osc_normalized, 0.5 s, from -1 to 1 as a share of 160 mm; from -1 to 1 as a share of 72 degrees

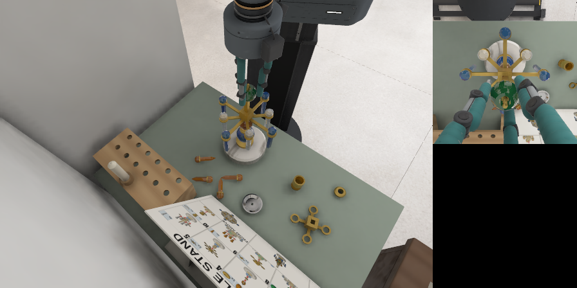R 394 -74 264, 0 0 -100, -23 97 0, 41. Base. Camera 792 -32 706, -48 -17 -86, -21 97 -7

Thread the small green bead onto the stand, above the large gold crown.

[-0.005, 0.005, -0.163, 0.000, 0.000, 0.000, 0.43, 0.000, 0.000, 0.000]
